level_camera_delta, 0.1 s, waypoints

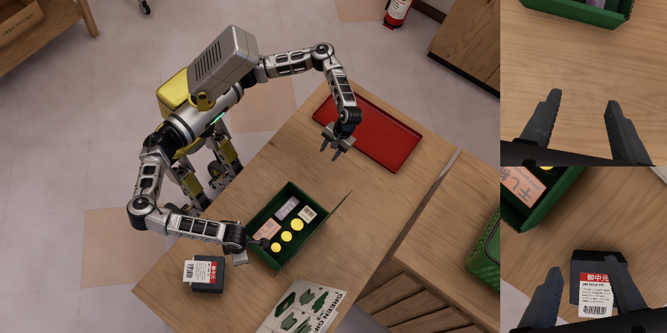R 32 1411 381, 8 100 3, 23 1 -97, 44. L 366 1436 774, -18 97 -17, -74 -1 67, 46. Base. Camera 2448, 4 90 44, 100 -5 0

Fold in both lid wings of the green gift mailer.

R550470480494461487500 L520470430479502501498 B500500500
